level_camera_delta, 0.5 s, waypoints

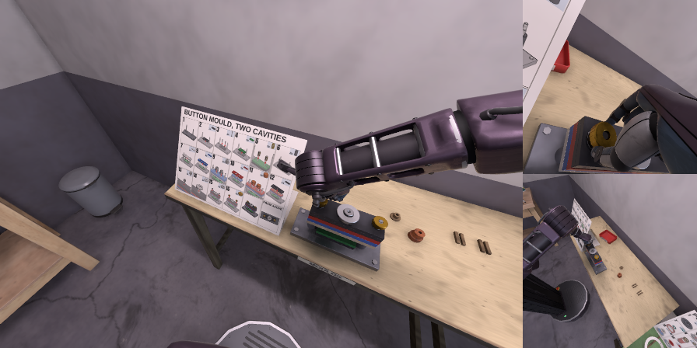R 157 408 298, 0 100 0, 77 0 64, 15, tips 12 21 104, 13 59 105, 6 38 53, -9 35 47, -18 35 43. Base. Camera 561, 0 72 69, 100 0 0

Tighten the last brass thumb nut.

R499500500500553500485t503515496i502485496m500500500r501499501l500500500 B500500500
